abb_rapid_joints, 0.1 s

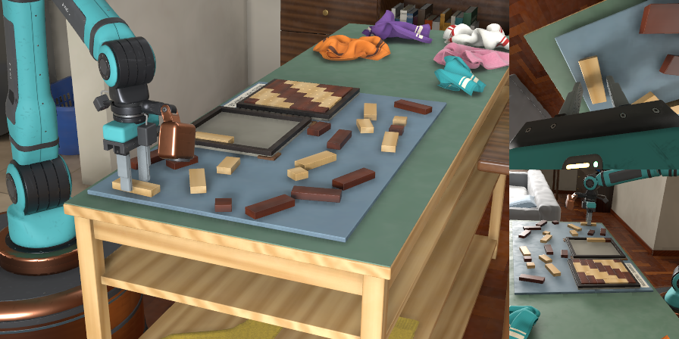R joints 46 2 110 0 69 -27, 470 -427 32, 0 0 -100, 32 95 0, 45. Camera 938 -1744 612, -17 91 -38, 98 18 -1
MoveAbsJ [46.2,1.5,109.6,0.0,68.8,-27.4], vmax, fine, tool0;
g_MoveTo 44.6;

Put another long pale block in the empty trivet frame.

g_MoveTo 4.6;
